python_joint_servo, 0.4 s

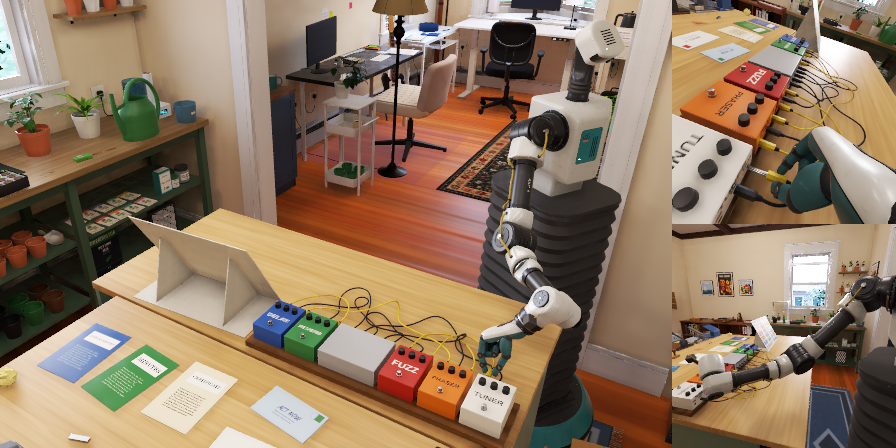R joints 28 29 59 -12 -100 138, 416 -601 52, 24 -27 -93, -85 -52 -7, 2, tips 15 35 125, 16 59 126, 6 45 64, -10 43 57, -22 41 52. Torso joints 430. Base. Camera 1219 -1416 1051, -79 38 -48, 44 90 0
arm.servo_j([0.488, 0.509, 1.031, -0.201, -1.749, 2.410])
arm.gripper.move(0.002)
arm.move_thumb(0.015, 0.035, 0.125)
arm.move_index(0.016, 0.059, 0.126)
arm.move_middle(0.006, 0.045, 0.064)
arm.move_ring(-0.010, 0.043, 0.057)
arm.move_little(-0.022, 0.041, 0.052)
torso.move(0.430)
base.move(0.000, 0.000, 0.000)

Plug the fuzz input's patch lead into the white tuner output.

arm.servo_j([0.506, 0.511, 1.000, -0.206, -1.733, 2.405])
arm.gripper.move(0.000)
arm.move_thumb(0.016, 0.042, 0.123)
arm.move_index(0.017, 0.051, 0.123)
arm.move_ring(-0.010, 0.043, 0.056)
arm.move_little(-0.022, 0.041, 0.051)
